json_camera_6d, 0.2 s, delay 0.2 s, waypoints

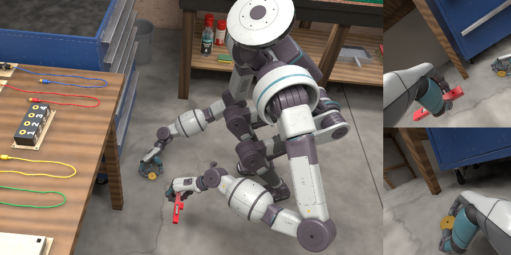R -221 279 2116, 17 99 -3, -96 16 -24, 23, tips 24 28 133, 25 88 135, 9 55 80. L -62 317 1719, -24 66 71, 97 20 14, 16, tips 21 -39 153, 30 -75 154, 5 -76 153. Base. Camera 1734, 7 -69 -72
{"right": {"position": [-0.221, 0.279, 2.116], "rotation": [0.231, -0.070, -0.970, -0.958, 0.157, -0.240], "gripper": 0.023, "thumb": [0.024, 0.028, 0.133], "index": [0.025, 0.088, 0.135], "middle": [0.009, 0.055, 0.080]}, "left": {"position": [-0.062, 0.317, 1.719], "rotation": [0.046, -0.721, 0.691, 0.971, 0.196, 0.139], "gripper": 0.016, "thumb": [0.021, -0.039, 0.153], "index": [0.030, -0.075, 0.154], "middle": [0.005, -0.076, 0.153]}, "base": [0.000, 0.000, 0.000]}

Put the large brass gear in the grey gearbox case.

{"right": {"position": [-0.221, 0.275, 2.112], "rotation": [0.233, -0.065, -0.970, -0.958, 0.156, -0.241], "gripper": 0.009, "thumb": [0.025, 0.033, 0.132], "index": [0.026, 0.083, 0.134], "middle": [0.009, 0.056, 0.078]}, "left": {"position": [-0.062, 0.318, 1.718], "rotation": [0.046, -0.720, 0.692, 0.971, 0.196, 0.139], "gripper": 0.001, "thumb": [0.022, -0.066, 0.144], "index": [0.029, -0.059, 0.148], "middle": [0.006, -0.065, 0.149]}, "base": [0.000, 0.000, 0.000]}
